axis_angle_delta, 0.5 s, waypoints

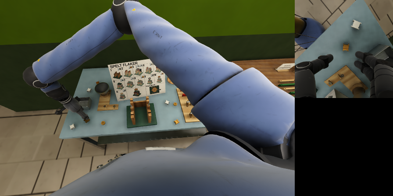R 519 352 93, -1 0 -100, 78 62 0, 62, tips 0 -43 176, 15 42 178, -15 42 178. Base. Camera 126 -14 774, 53 -11 -84, -20 -98 0

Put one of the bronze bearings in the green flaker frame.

position: 0.1 0.3 -1.3; rotation: 0.07 -0.09 -0.99 2.9; gripper: 6.0; thumb: 0.0 0.1 0.0; index: 0.0 -0.3 0.0; middle: 0.0 -0.3 0.0
base: 0.0 0.0 0.0
